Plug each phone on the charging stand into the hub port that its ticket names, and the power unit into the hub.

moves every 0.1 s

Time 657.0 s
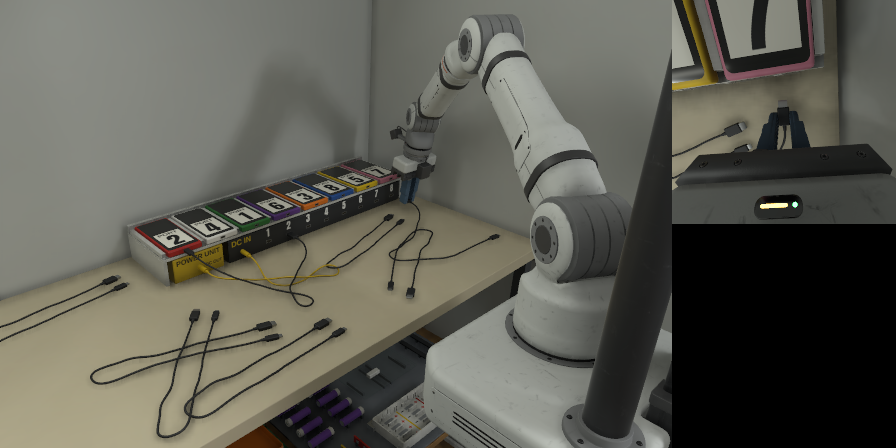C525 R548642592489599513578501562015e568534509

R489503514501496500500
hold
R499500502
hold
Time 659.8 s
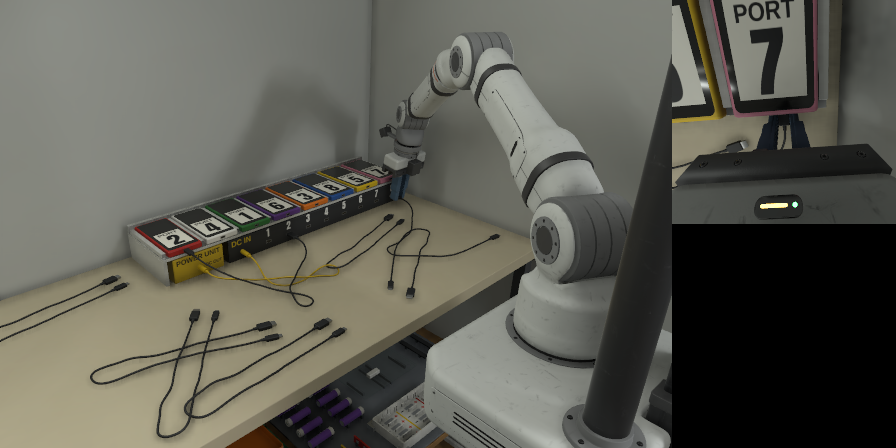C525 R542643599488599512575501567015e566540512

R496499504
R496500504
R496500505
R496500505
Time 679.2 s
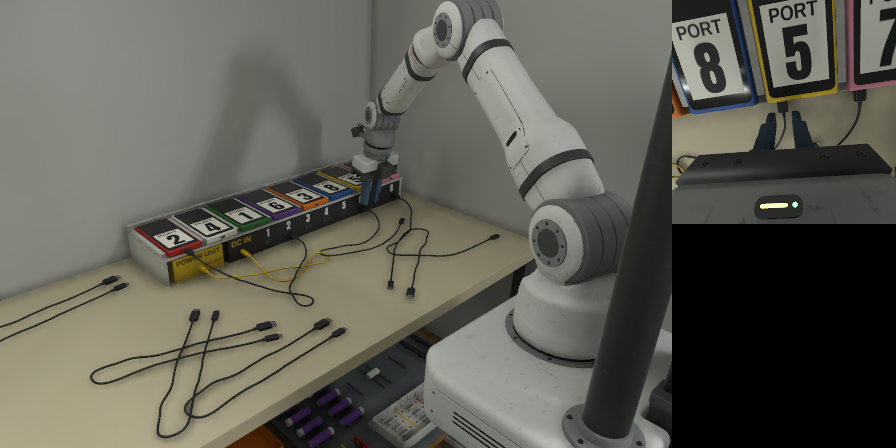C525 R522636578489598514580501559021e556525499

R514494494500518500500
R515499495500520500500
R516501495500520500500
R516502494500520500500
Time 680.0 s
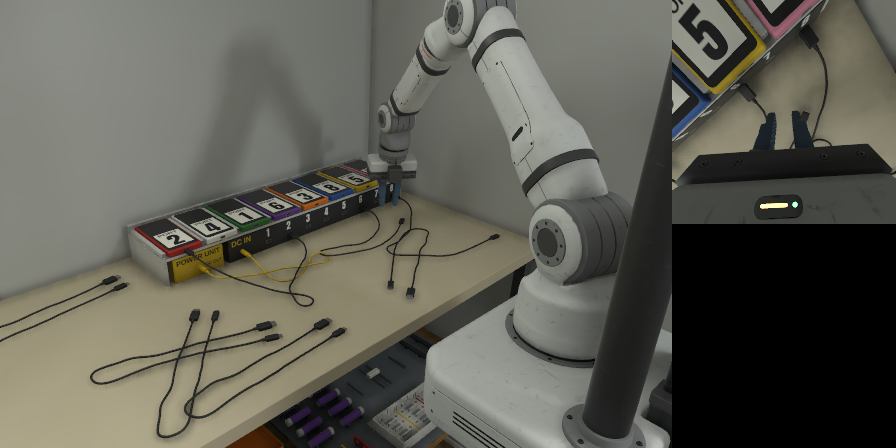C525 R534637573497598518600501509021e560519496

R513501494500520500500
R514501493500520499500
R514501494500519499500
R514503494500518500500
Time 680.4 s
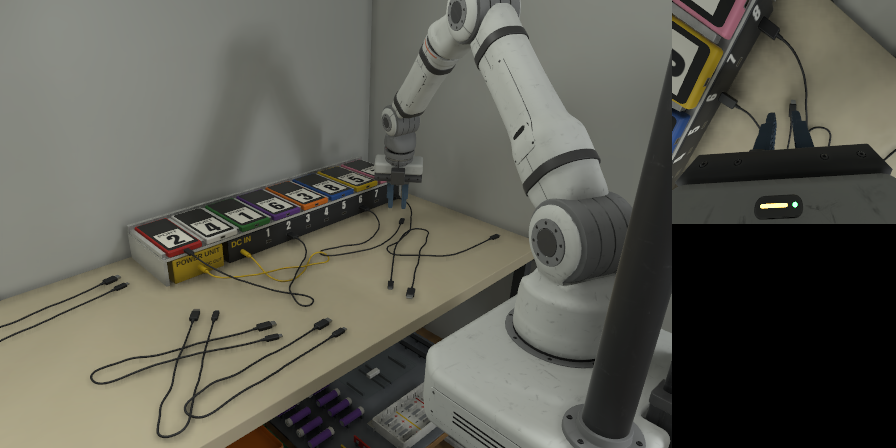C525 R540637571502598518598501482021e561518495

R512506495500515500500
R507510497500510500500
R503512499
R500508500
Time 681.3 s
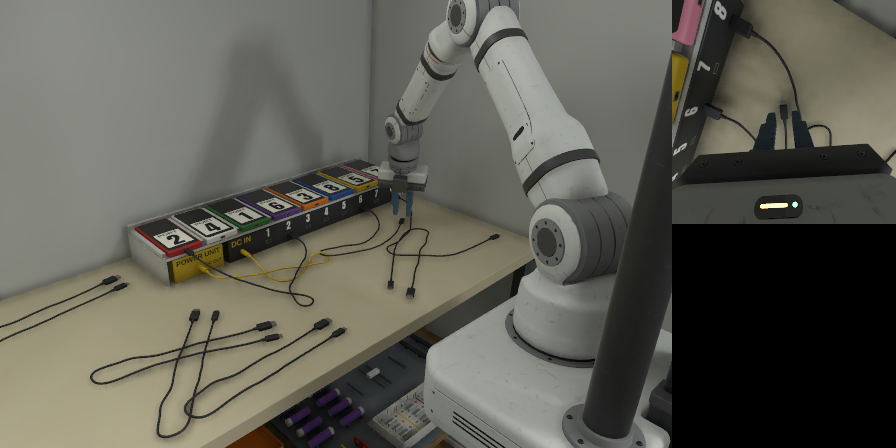C525 R543641570504598517596501471021e561519496

R500501499
R500503499
R500505500
R500506500
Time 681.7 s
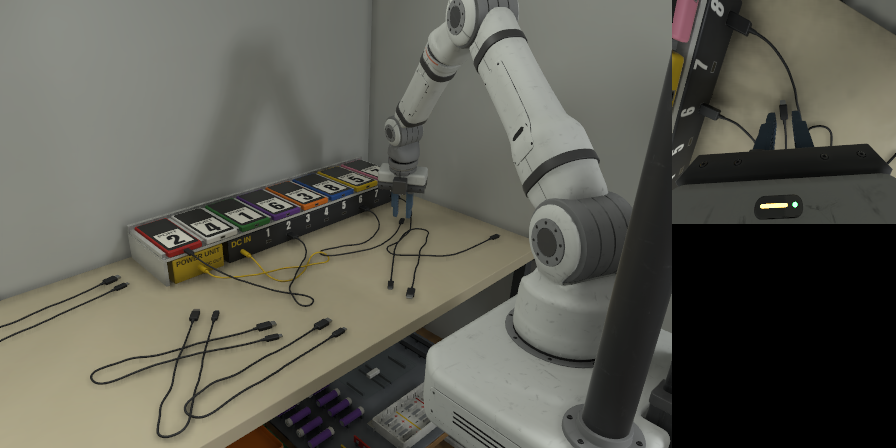C525 R542643569504598517596501471021e561520496

R501506501
R501505501
R501505501
R500506500
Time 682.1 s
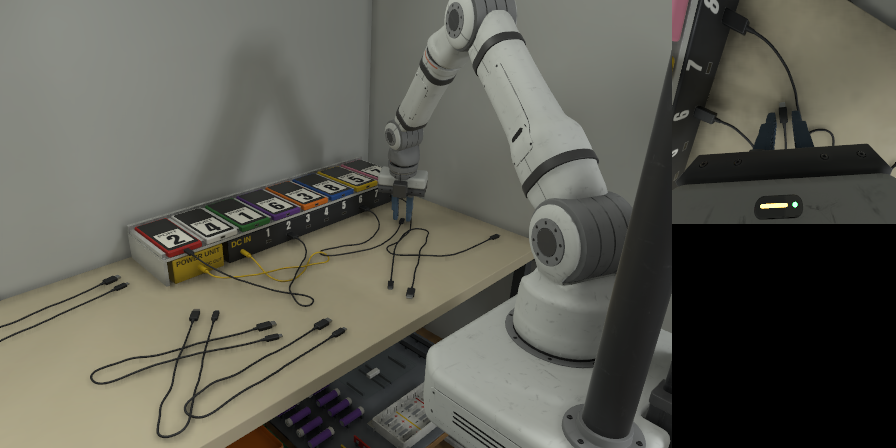C525 R543645570504598517596501471021e561521497

R500507499
R500505500
R500503500
R500501500
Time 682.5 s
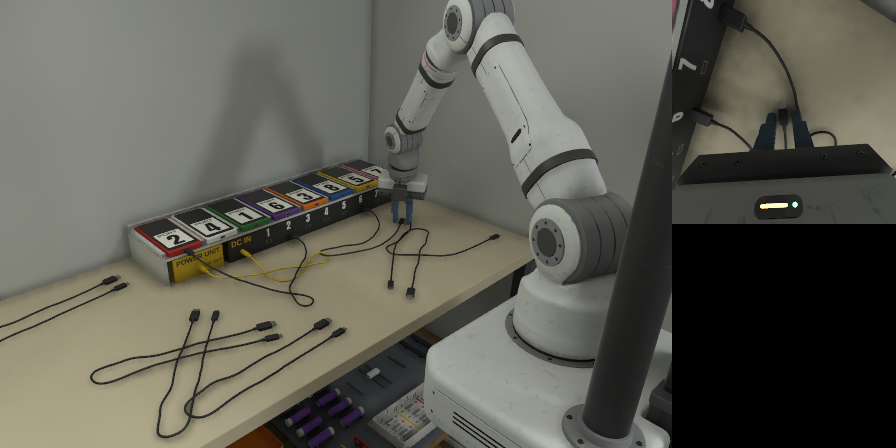C525 R543647570504598517596501471021e560522498

hold
hold
R500501500500500500479
hold
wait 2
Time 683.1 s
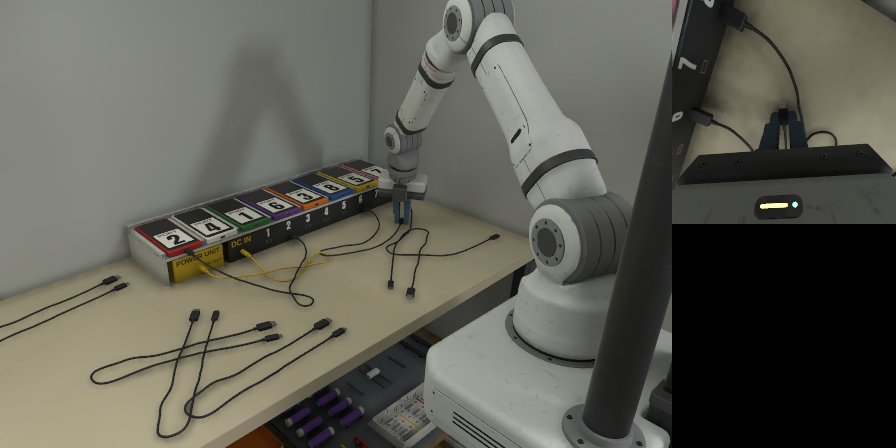C525 R543647570504598517596501471011e560522498

R501500500
hold
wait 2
R499496499500499500500
R498489498500497500500
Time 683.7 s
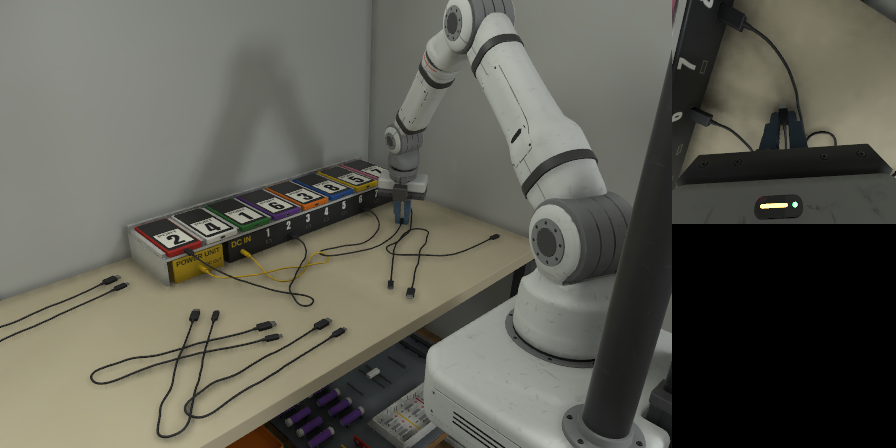C525 R543647570504598517596501471011e560522498

R496477497500495500500
R494469495500493500500
R485466490500490500500
R476470483500486500500
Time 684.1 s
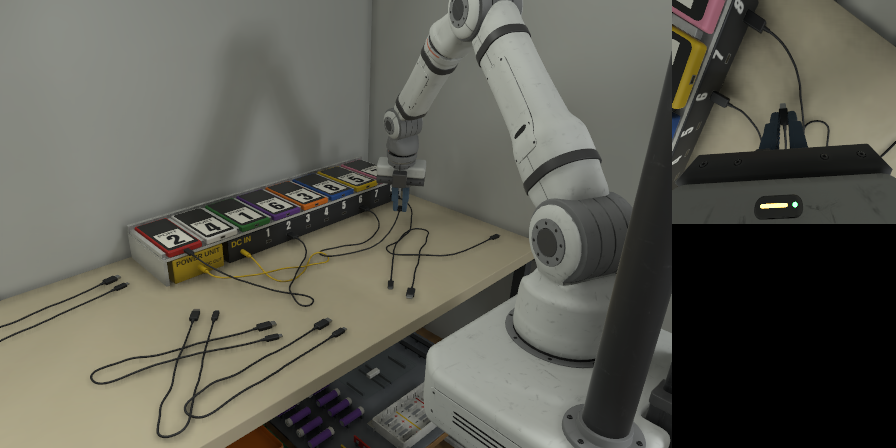C525 R540636567502598518598501480011e561516492

R468479476500484500500
R465488473500483500500
R462493470499482500500
R460493469499482500500
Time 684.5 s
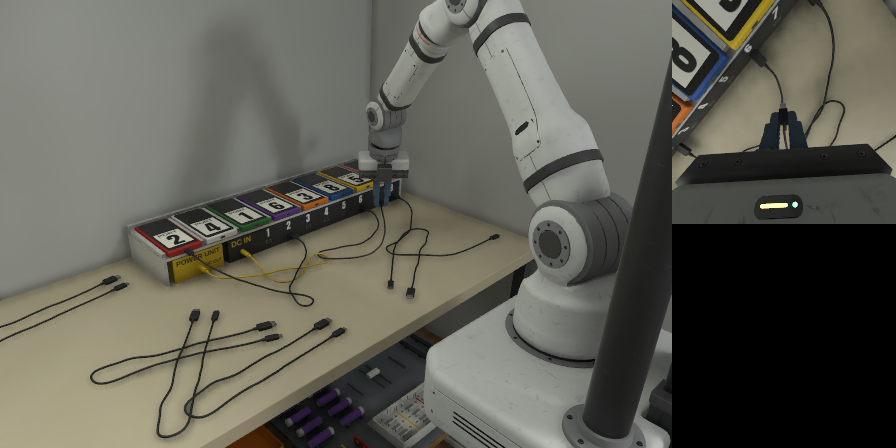C525 R528630559499598518600501500011e556510484

R462493468500482500500
R463492470500482501500
R464494471500482501500
R462495472500483500500
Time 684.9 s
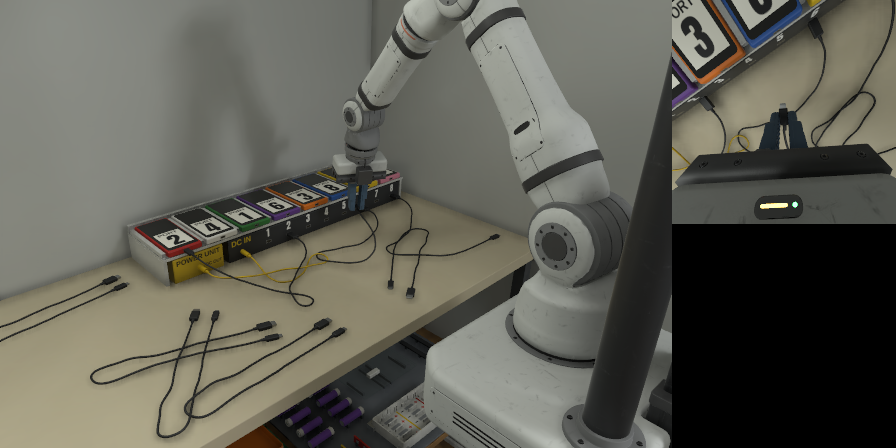C525 R511627545494598517596501528011e551507477

R458500474500483500500
R454503478499482500500
R452507483499482501500
R453508489500482501500
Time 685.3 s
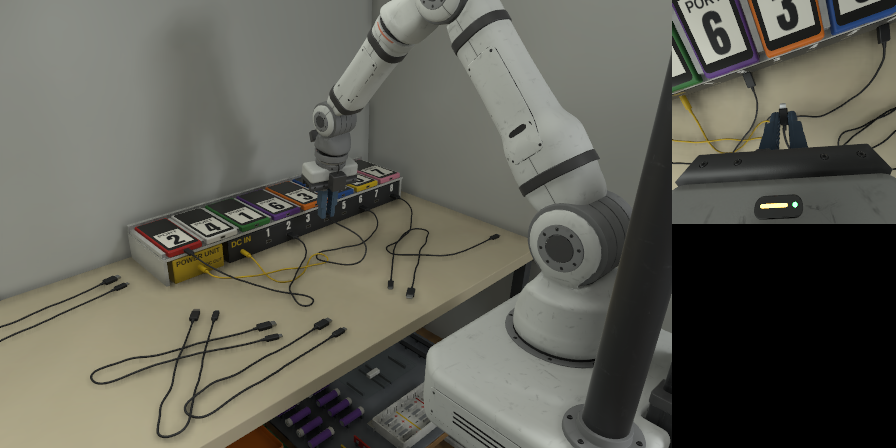C525 R493628536490598515586501551011e543508474

R460508498500485501500
R469506508500488500500
R480504513500492500500
R488502511500495500500
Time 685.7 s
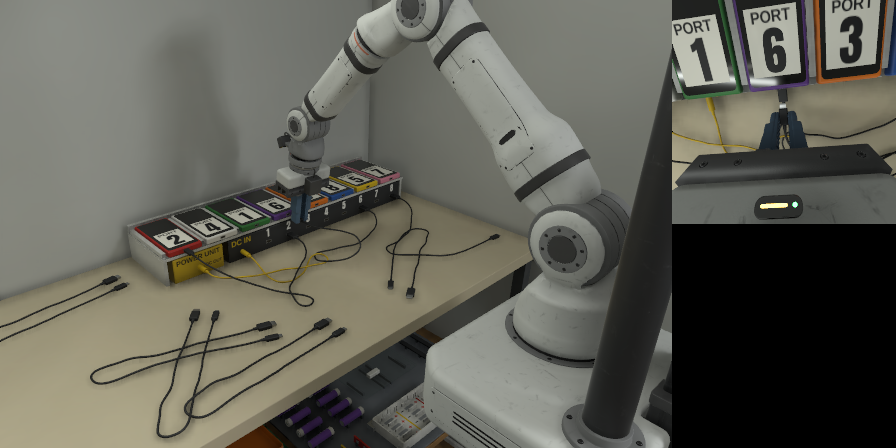C525 R480631538488598513576501565011e536515477

R495500506
hold
hold
R500500500
hold
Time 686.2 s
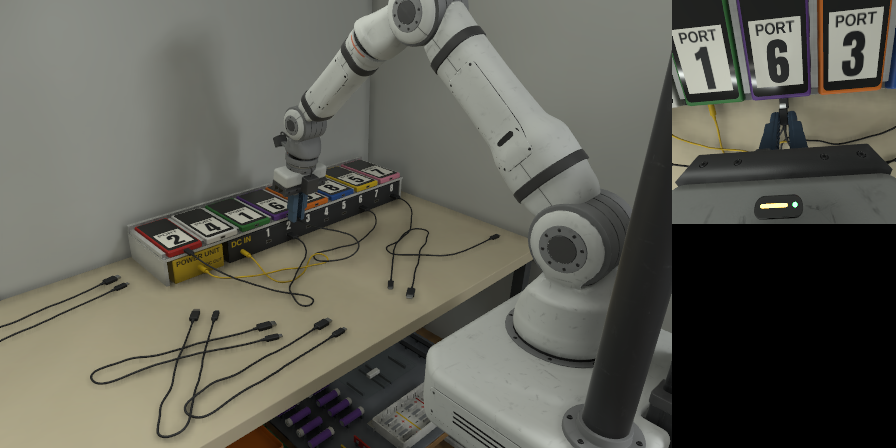C525 R478631539488598513575501566011e535516478

R499499501
R498499502
R497499503
hold
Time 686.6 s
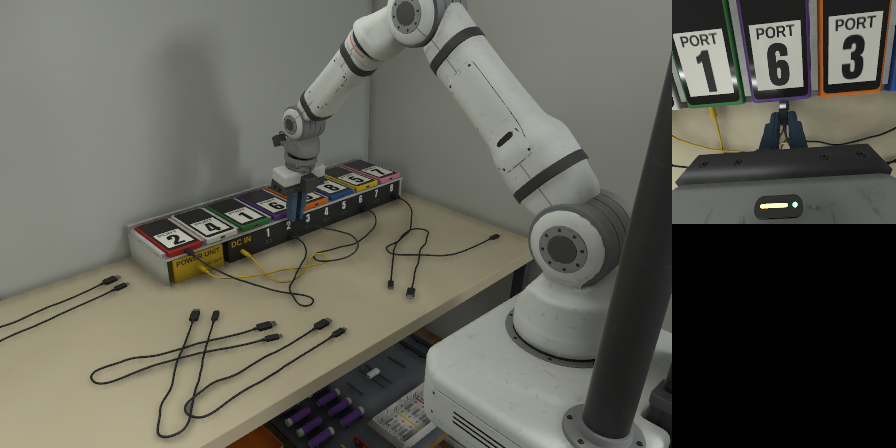C525 R478631540488598513575501566011e535517478

R498500502
hold
R498500502
R498499502
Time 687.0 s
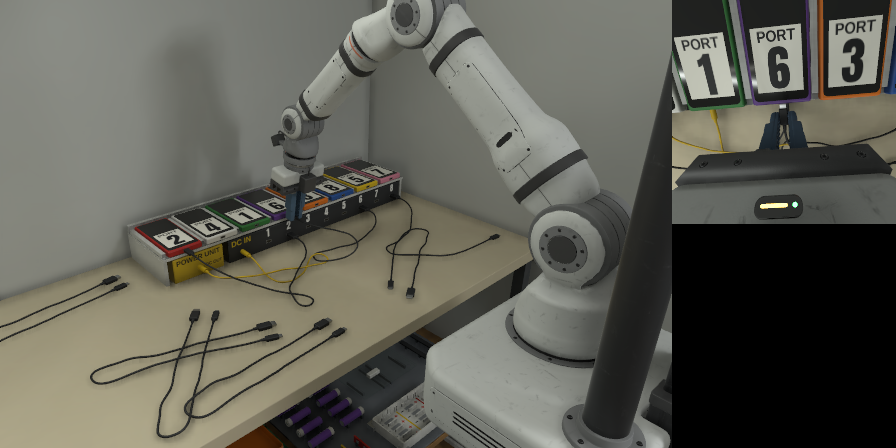C525 R477631541488598513575501566011e535517478

hold
R498500501
R497500502
hold
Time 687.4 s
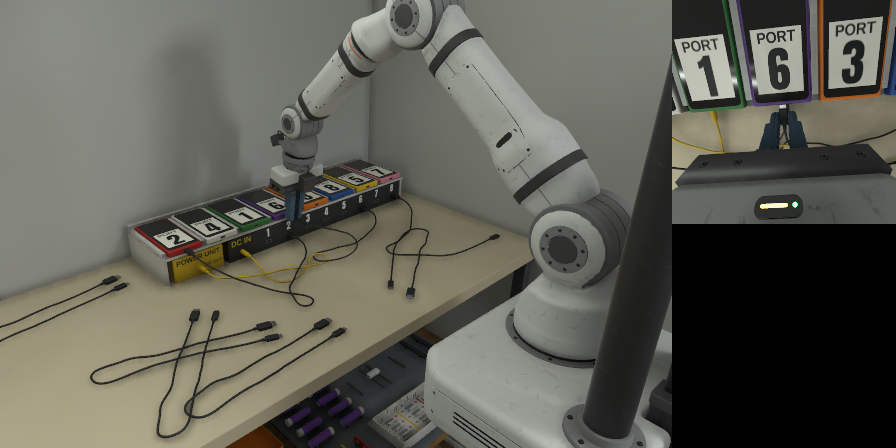C525 R477631541488598512575501566011e534518479

R497500503
R497500503
R497500504
R497500504
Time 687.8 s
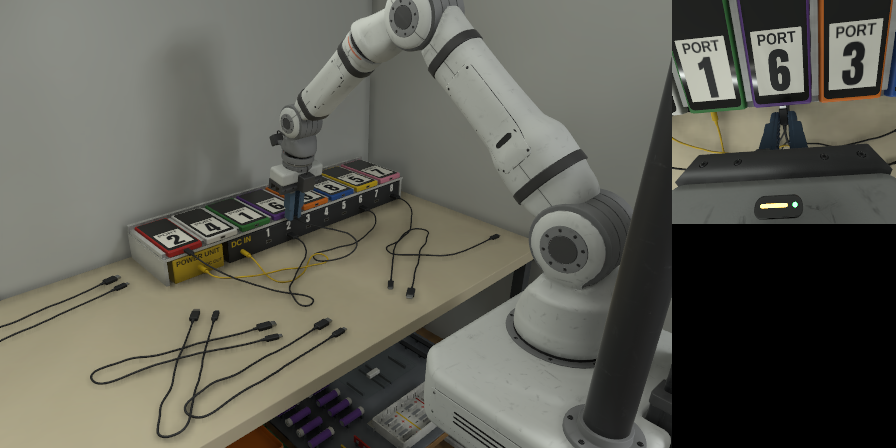C525 R477631541488599512575501566011e534518479

R496500504
R496500505
R495500505
R496500505
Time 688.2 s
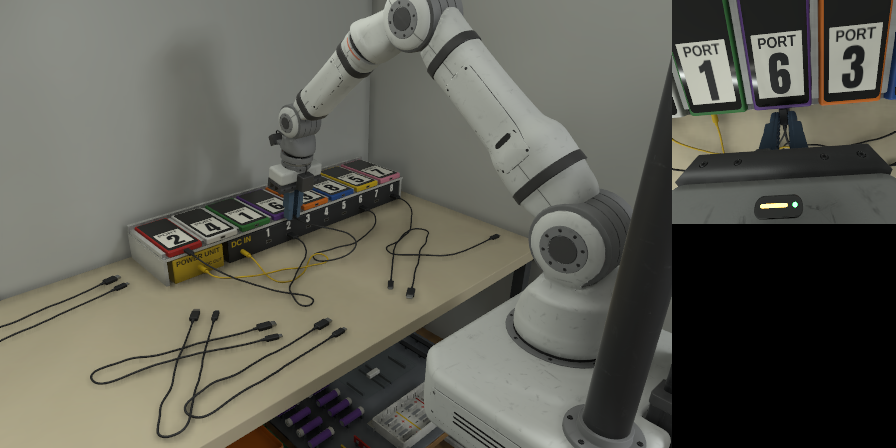C525 R476631542488599512575501566011e534519479

hold
hold
R498500503
R499500502
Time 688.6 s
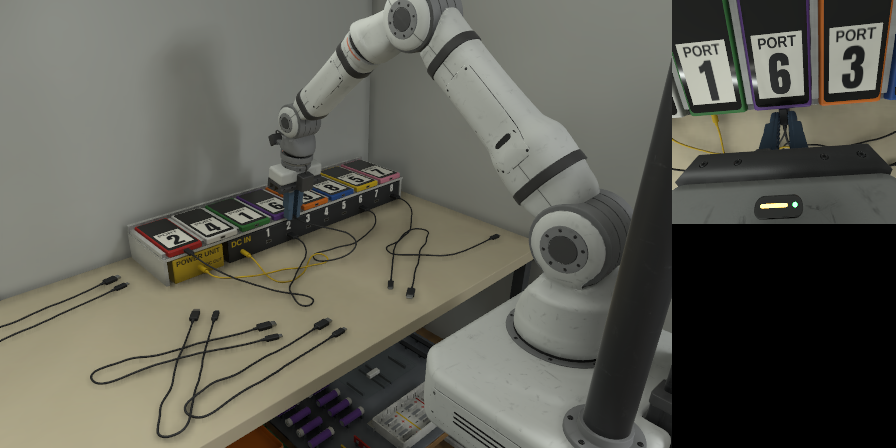C525 R476631542488599512575501566011e534519479

R500500500
R500500499501500501500
R501500499
hold
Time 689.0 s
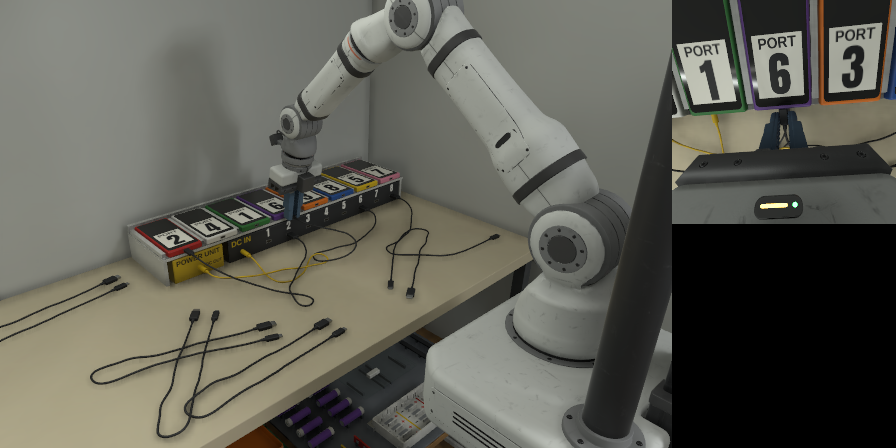C525 R476631542487598513575501567011e534518479

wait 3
R500500500500500500515
R500500500500500500513
hold
hold
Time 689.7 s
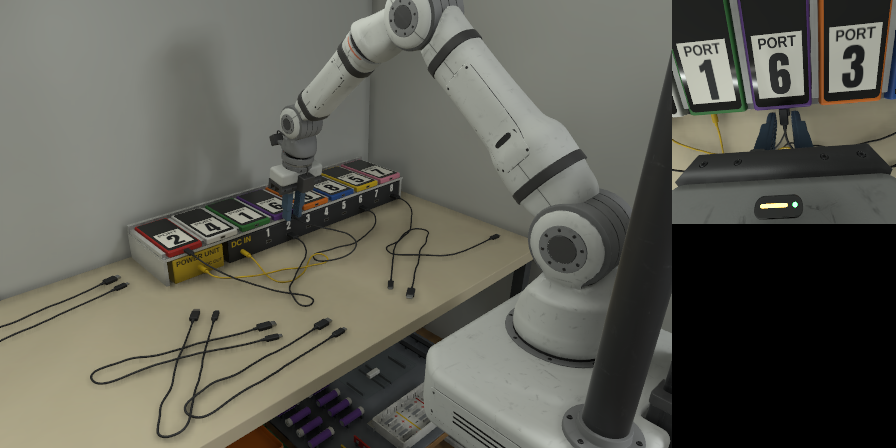C525 R476631542487598513575501567020e534518479

hold
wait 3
R501495498500500500504
R503490497
R507486493500495500500
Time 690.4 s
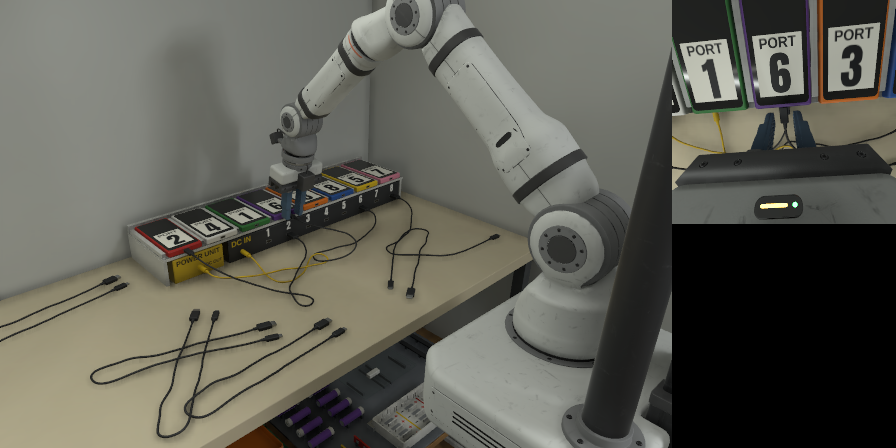C525 R476629541487598513575501567028e535517478

R512488490499490500500
R515492487499485500500
R517497485500482499500
R516499485500481499500
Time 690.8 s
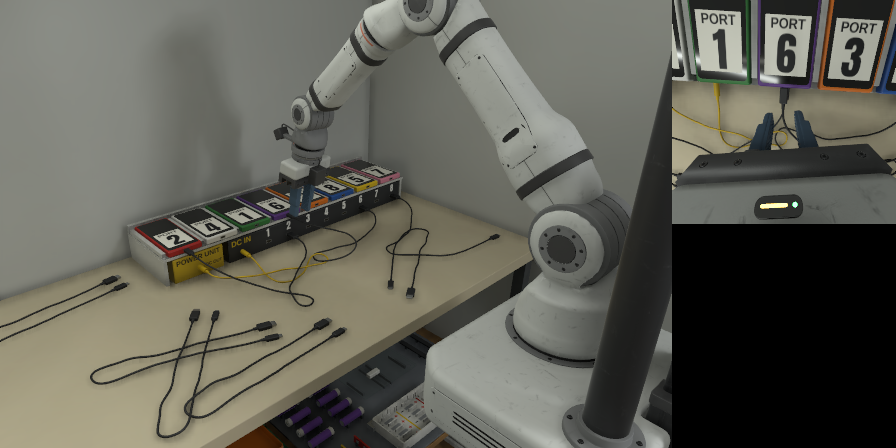C525 R482626536485598510561501579028e540511475

R515500485500481500500
R516500486500481500500
R517501486500481500500
R517500486500481500500
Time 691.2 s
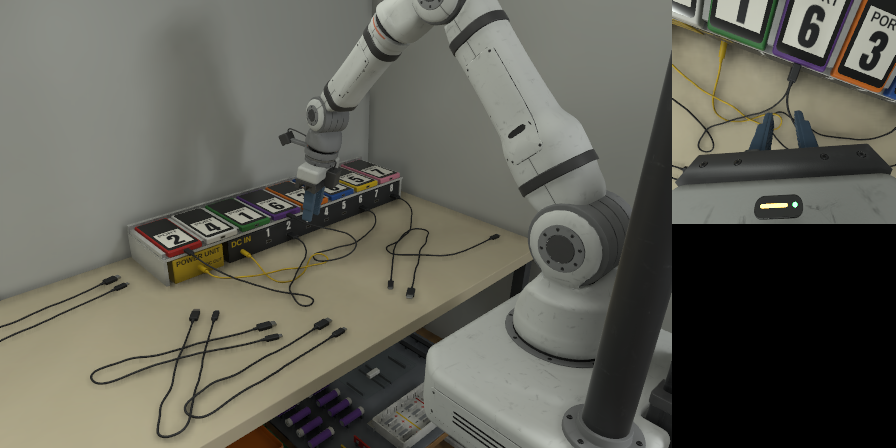C525 R488626530483598506538501592028e544507473

R517500485500481500500
R517499485500481500500
R517500485499482500500
R517501486499482500500
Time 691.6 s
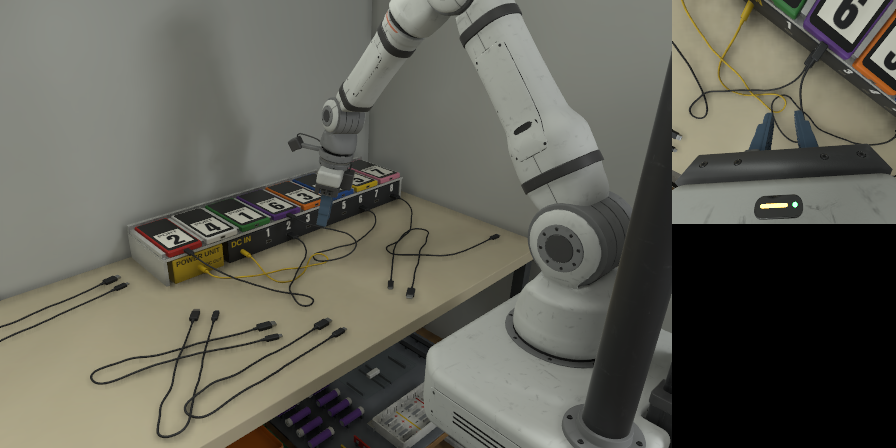C525 R495626524482598501513501599028e548504471

R517502486500481499500
R516501486500481499500
R516500486500481500500
R517501486500481500500
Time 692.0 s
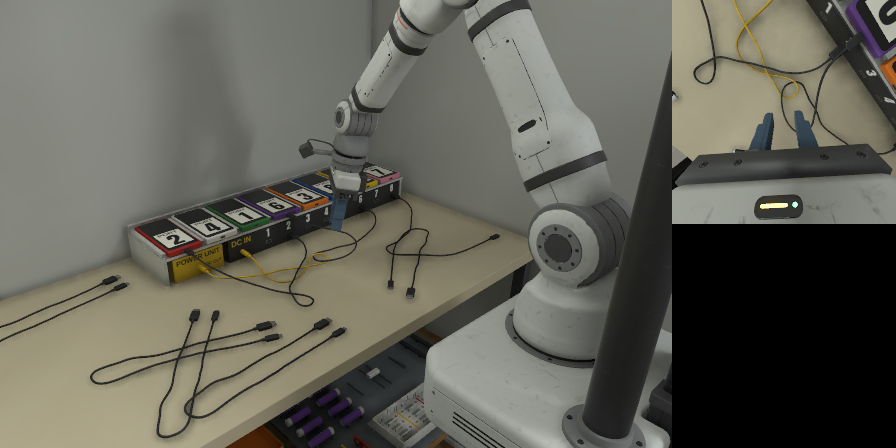C525 R501626519483598497487501599028e551502469

R517501486500481500500
R516501485500481500500
R515500485500481500500
R516501485500481500500
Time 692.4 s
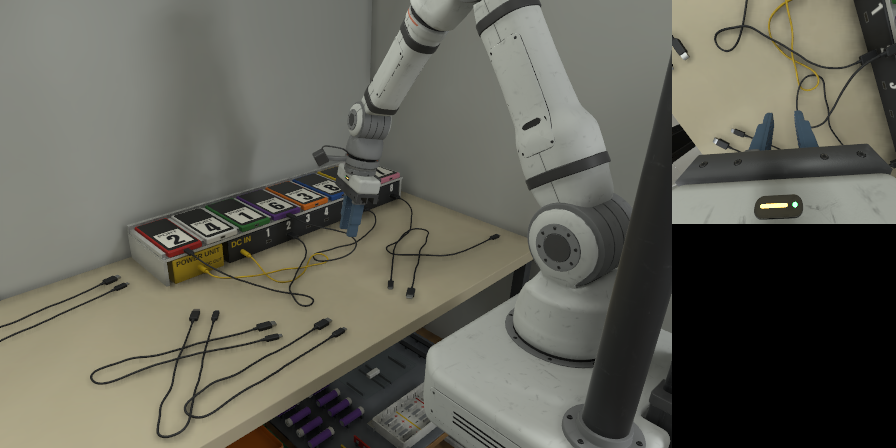C525 R508627513484598493461501592028e554500467

R517500486500481500500
R517500487500482499500
R517499487500482499500
R517500486500481500500
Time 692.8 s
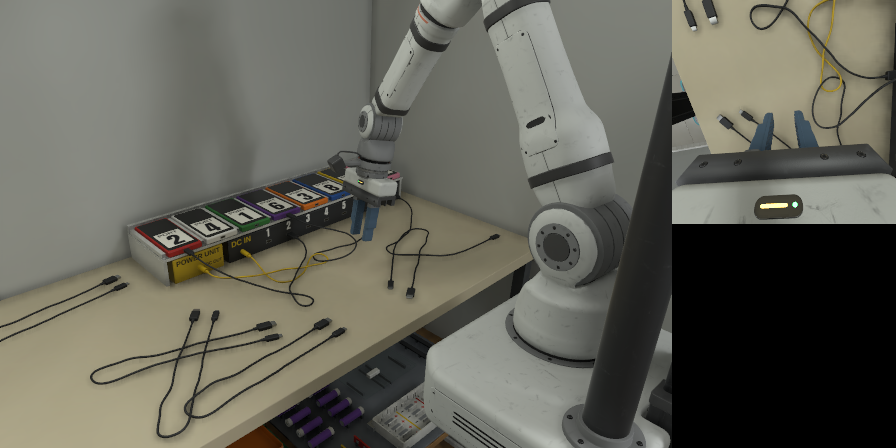C525 R514627508486598489441501581028e557498465

R518501485499481500500
R518501484499481500500
R518501483500481500500
R520503482500481500500
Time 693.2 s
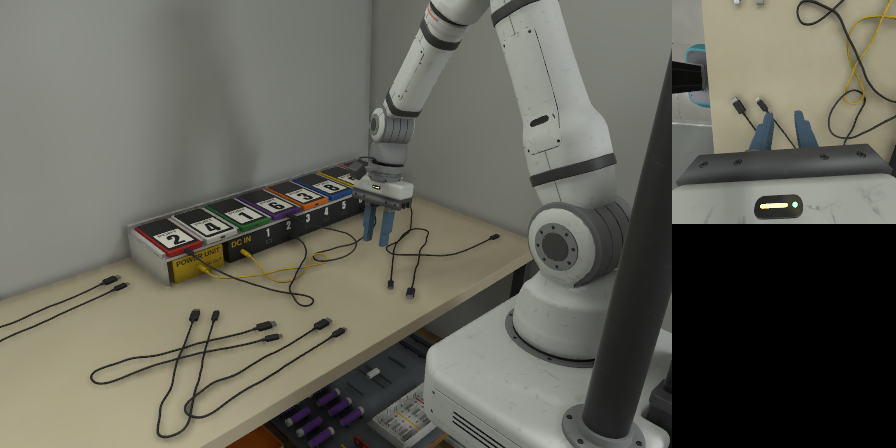C525 R522627501490598485420501560028e559496463

R522507481500481499500
R525514478500481499500
R528519475500482500500
R527522476500484500500
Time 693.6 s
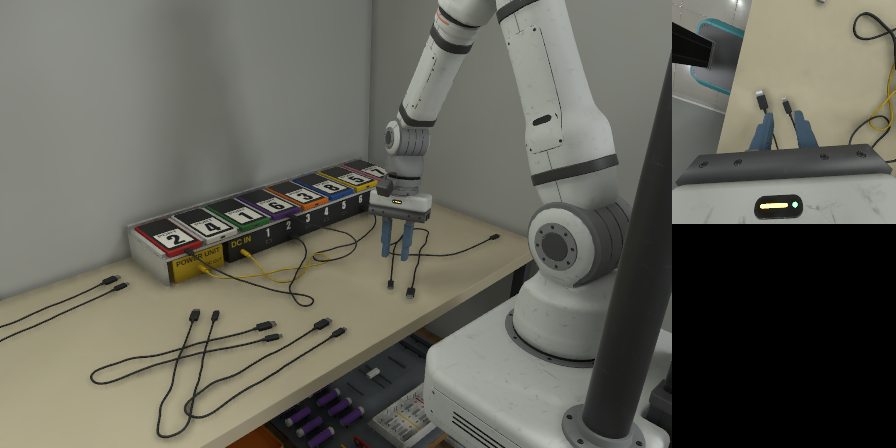C525 R531632492494598483407501537028e561495462

R523523480500487500500
R513521488500492500500
R505516496
R501508501
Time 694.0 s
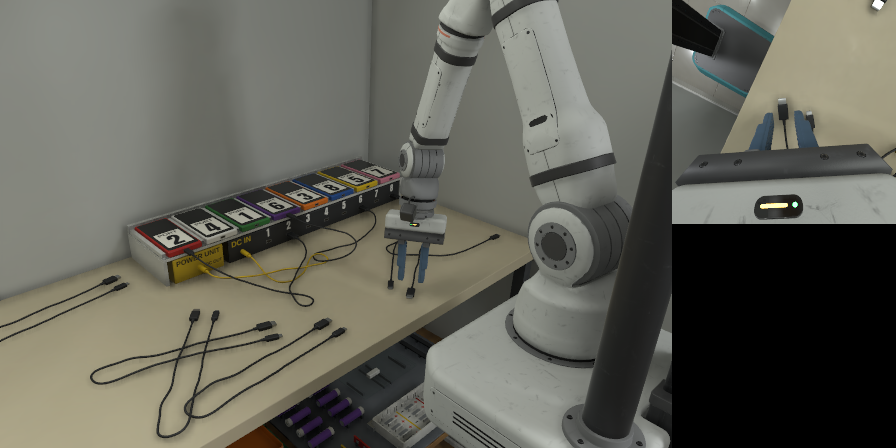C525 R538640487496598483403501525028e559497466

R500503501
hold
hold
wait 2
R500501500
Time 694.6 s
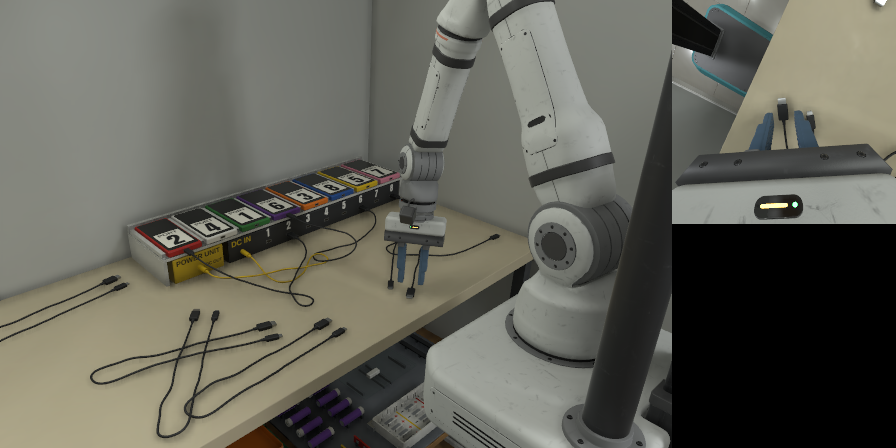C525 R538641487496598483403501526028e559498467

R500502500
R500504500
R500505499
R501507499
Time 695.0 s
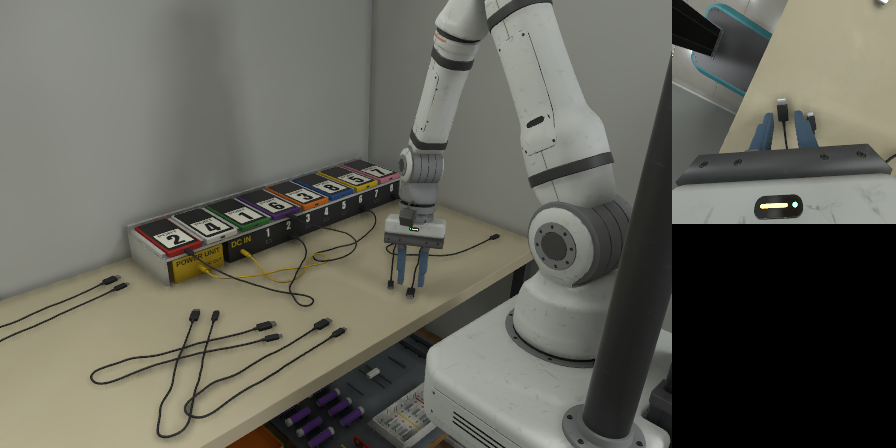C525 R538643487496598483403501526028e558499468

R501507500
R501506500
R500506500
R500506499
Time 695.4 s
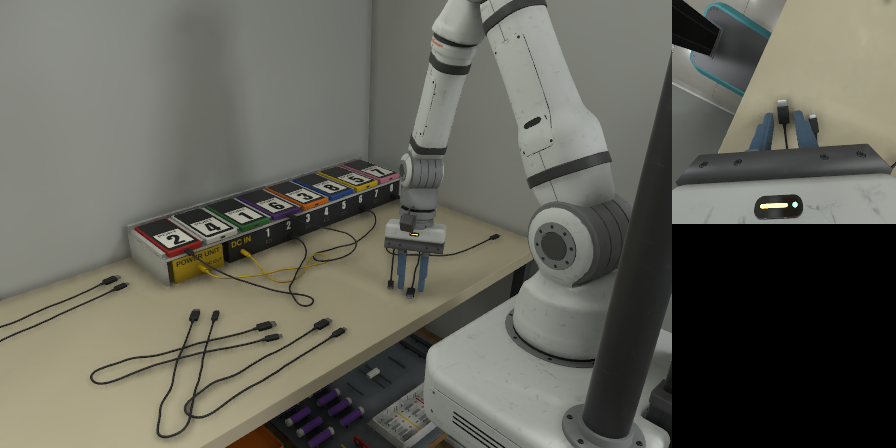C525 R538645487496598483403501526028e557500470

R499506500
R500504500
R500502499
hold
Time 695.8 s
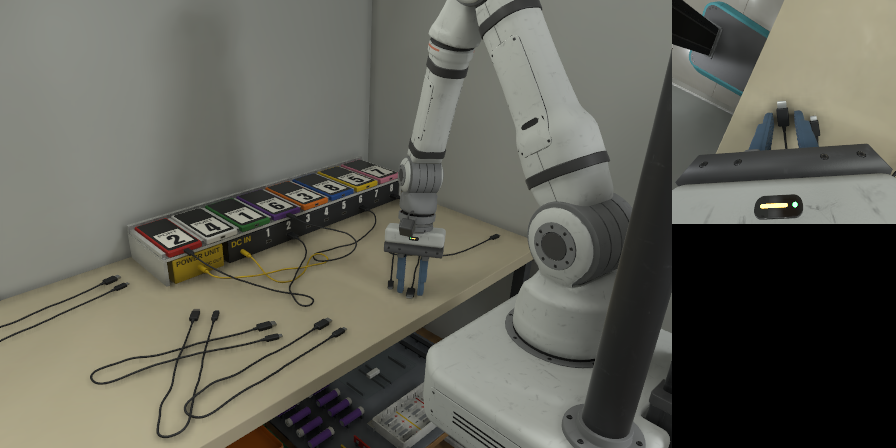C525 R538647487496598483403501526028e556502472

hold
R500500500
hold
R500500500500500500472
hold
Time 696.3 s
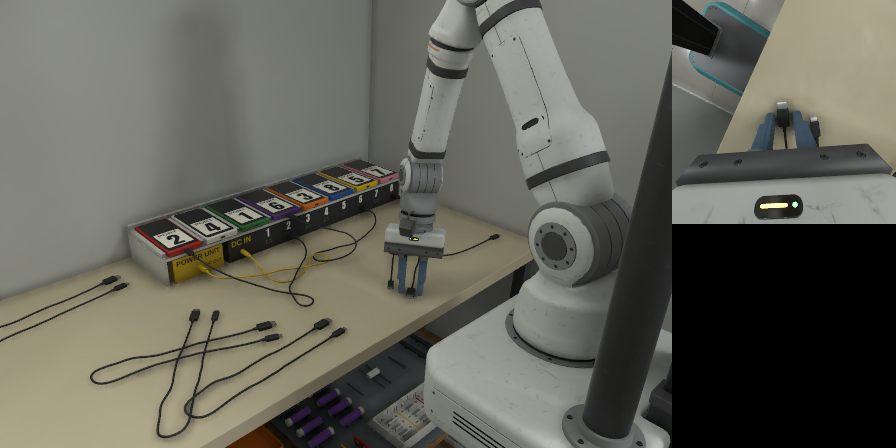C525 R538647487496598483403501526020e556502472

hold
hold
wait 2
R500496502500501500500
R501490504500503500500
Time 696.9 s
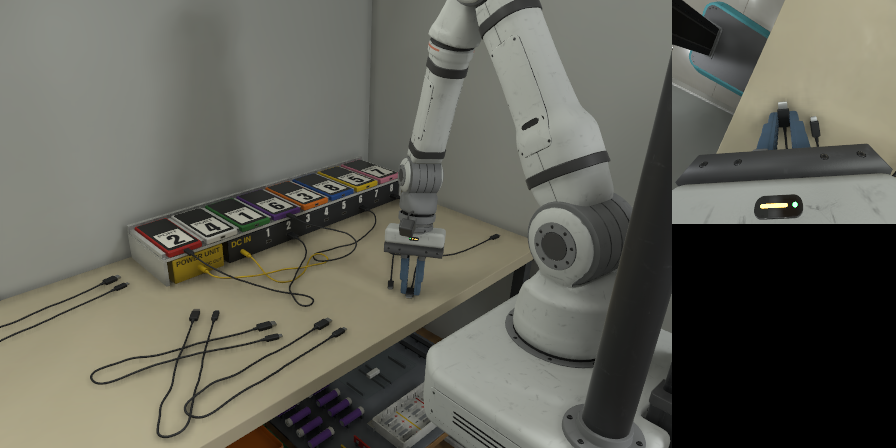C525 R538647487496598483403501526015e556501472

R501480508500507500500
R501474512500511500500
R499474519500515500500
R499478526500518500500
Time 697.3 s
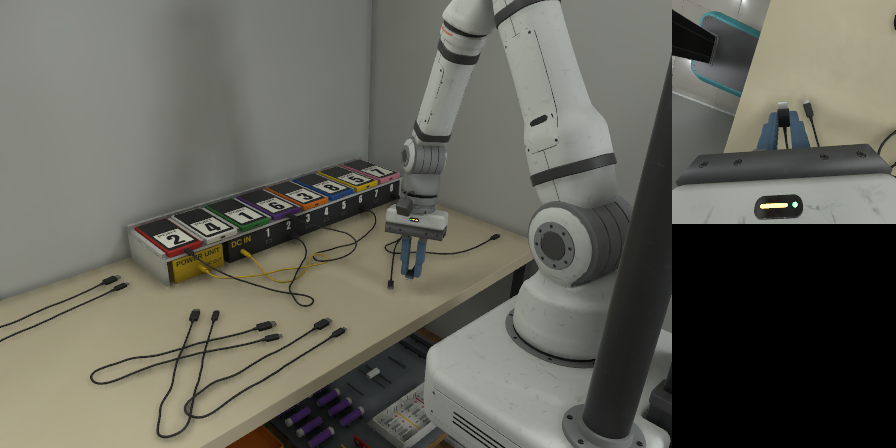C525 R538638492494598484408501539015e562497466

R499484531500520500500
R499489533500520500500
R499493532500520500500
R499494533500520500500
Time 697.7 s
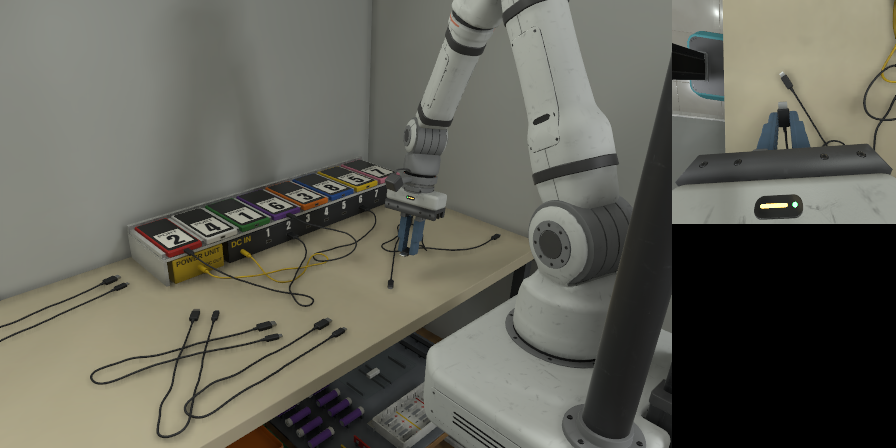C525 R537633504490598486422501563015e565497468

R499494532500520500500
R499494533500519500500
R499495532500519500500
R499496533500520500500
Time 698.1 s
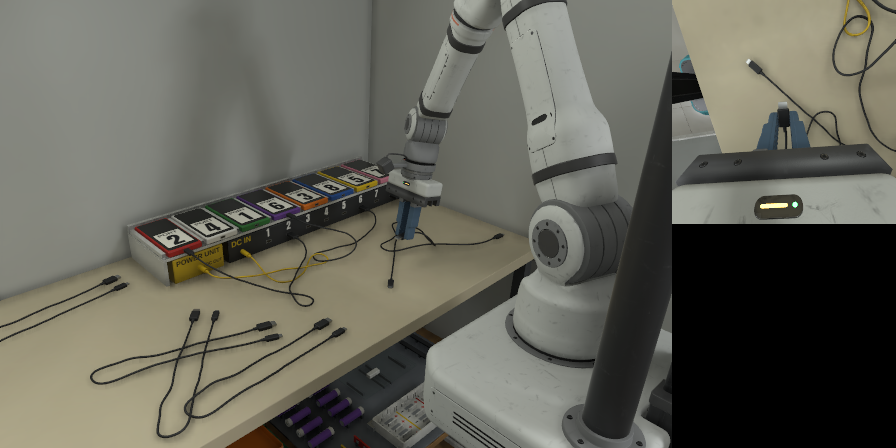C525 R537631516486598488439501579015e566499472

R499498533500520500500
R500499533500520500500
R501499533501520500500
R502499532501520500500
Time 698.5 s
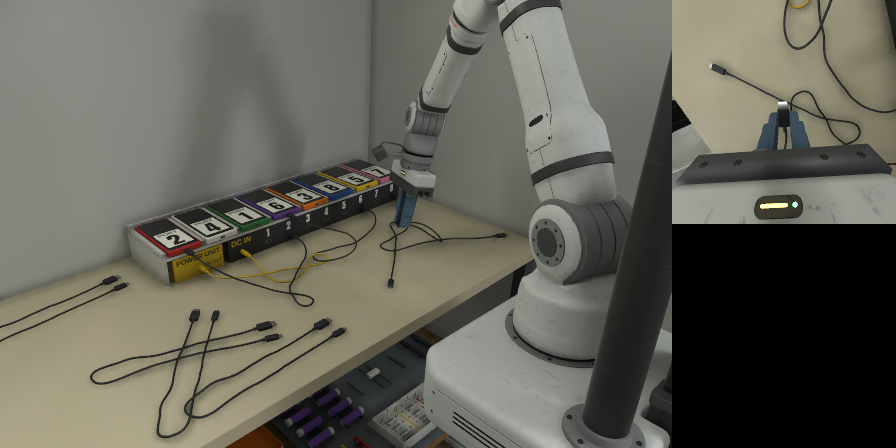C525 R537630531484598493467502594015e567502477

R503501532501519500500
R504503532500519500500
R505503532500520500500
R505503532500520500500
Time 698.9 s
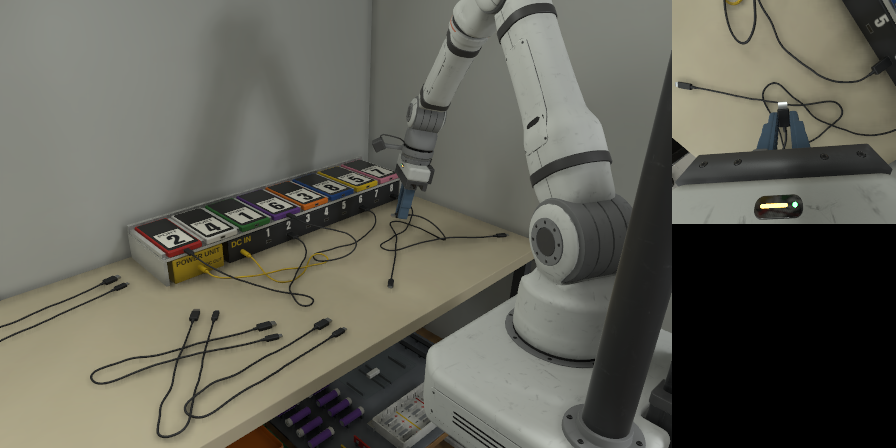C525 R538631544482598497494502600015e568506483

R505503532501520500500
R504503532501519500500
R504503533500519500500
R504504534500520500500
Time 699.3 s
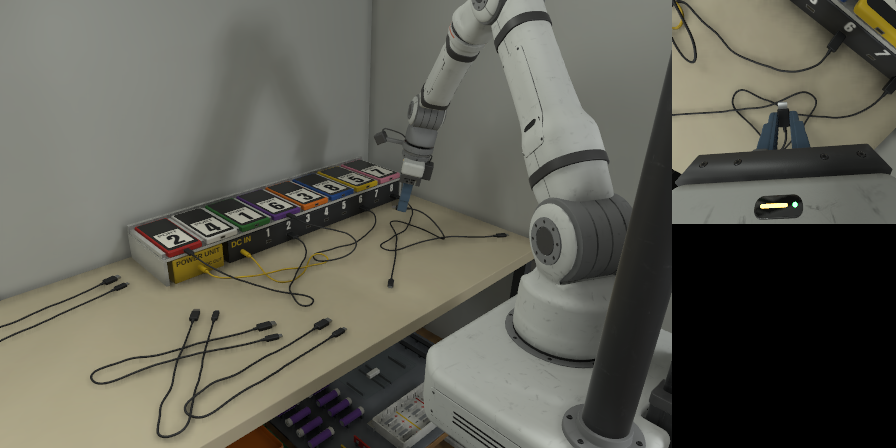C525 R540632557482598503521501598015e568510489

R503506533500520500500
R501507531501520500500
R499509529501520500500
R498512529500520500500
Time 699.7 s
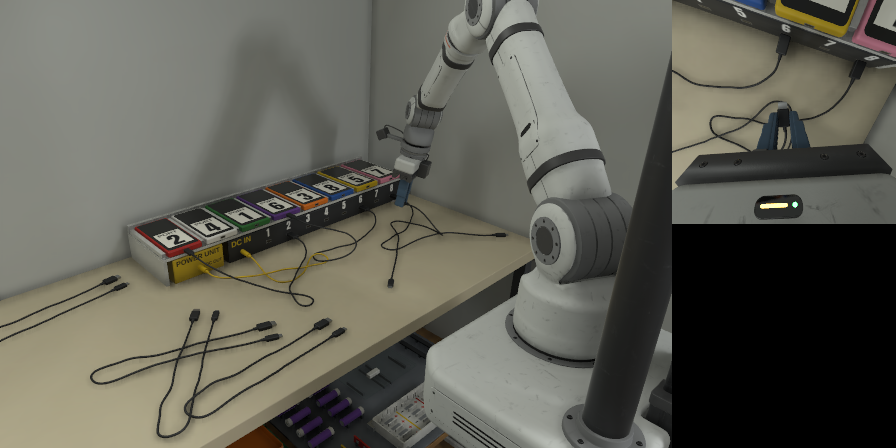C525 R541635569484598508547501588015e568517496

R494514528500519500500
R489514528500519500500
R485513527501517500500
R484511526501514500500
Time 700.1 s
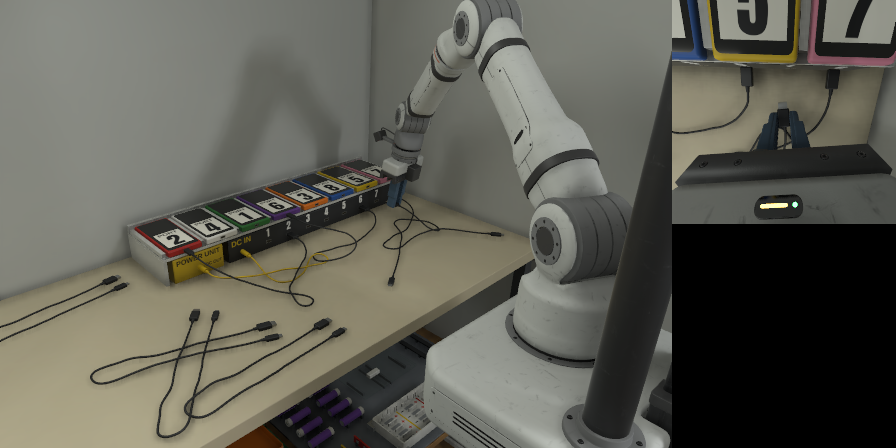C525 R538640579486598510566502575015e564526503

R487508520501509500500
R491505512501505500500
R496502505
R499500502500501501500
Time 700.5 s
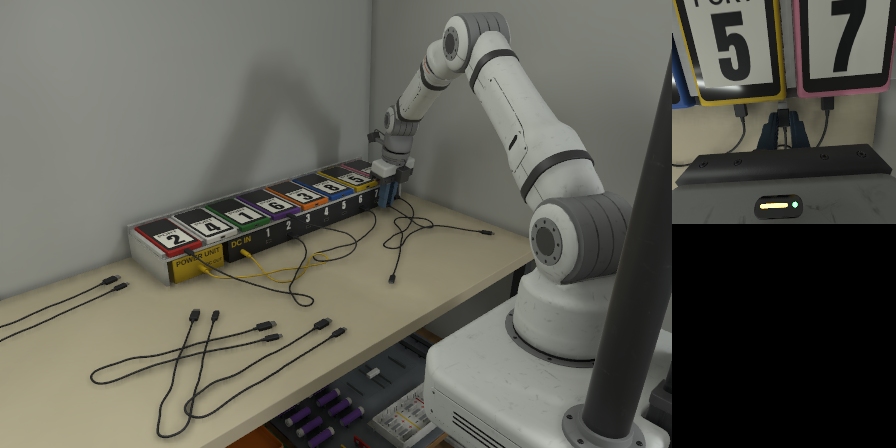C525 R533643587487598513575501567015e562532506

hold
hold
hold
hold
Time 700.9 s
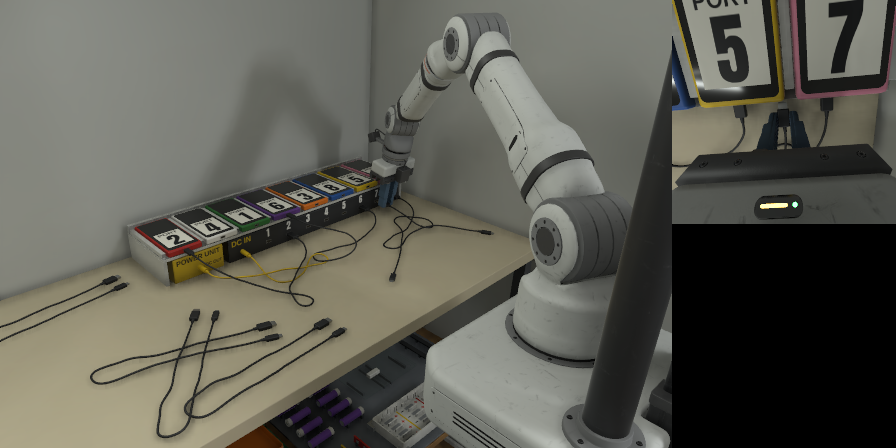C525 R533643587487598513575501566015e562532506

hold
hold
hold
hold
